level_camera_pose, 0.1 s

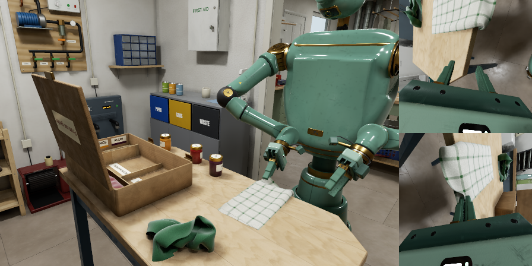R 249 424 837, -50 56 -66, -41 -83 -38, 2. L 405 387 688, -64 73 -26, 55 66 51, 50. Base. Camera 438, 0 30 95, 100 -1 0
R562606459450556434459417462002 L601597422436573474555566551050 B500500500

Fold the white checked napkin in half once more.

R562606459450556434459417462010
